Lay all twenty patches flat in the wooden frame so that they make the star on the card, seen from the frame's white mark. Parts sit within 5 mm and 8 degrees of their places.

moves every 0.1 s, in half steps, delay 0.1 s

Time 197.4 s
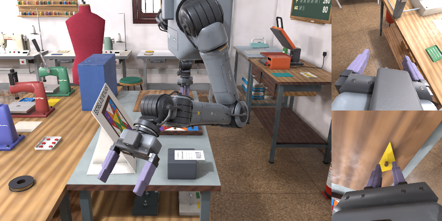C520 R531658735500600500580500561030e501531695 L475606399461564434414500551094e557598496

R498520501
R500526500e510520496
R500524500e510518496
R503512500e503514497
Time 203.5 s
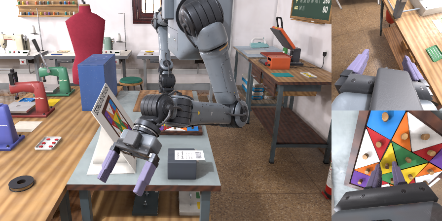C520 R502658638500600500581500559030e495532694 L475606399461564434414500551094e557597496

R455446534500500500540
R433444551500500500540
R419444563500500500540e524418503
R415448567499500498540
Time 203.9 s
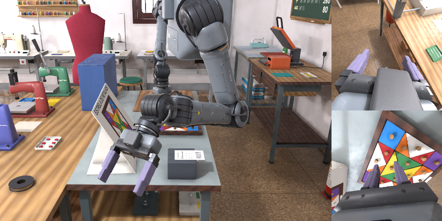C520 R493646645499600501580500559047e496517695 L475606399461564434414500551094e557597496

R416452565499500498533
R421456561
R436464548
R455474534
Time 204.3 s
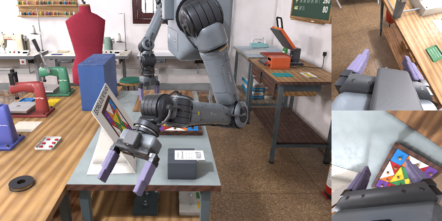C520 R475635660500600500580500559094e502504695 L475606399461564434414500551094e557598496

R475488520
R488496508
hold
R500500500
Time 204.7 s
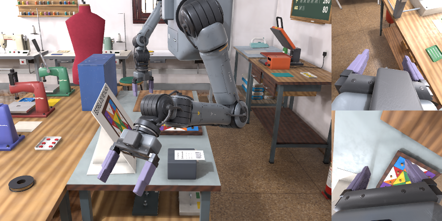C520 R468632665500600500580500559094e503502695 L475606399461564434414500551094e557598496

hold
hold
hold
hold
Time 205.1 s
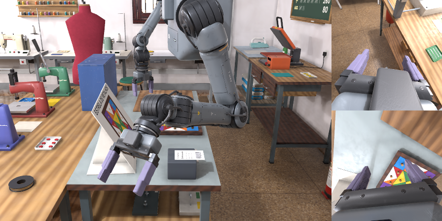C520 R468632665500600500580500560094e503502695 L475606399461564434414500551094e557598496

hold
hold
hold
hold
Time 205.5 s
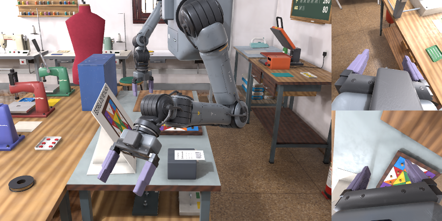C520 R468632665500600500580500560094e503502695 L475606399461564434414500551094e557598496

done
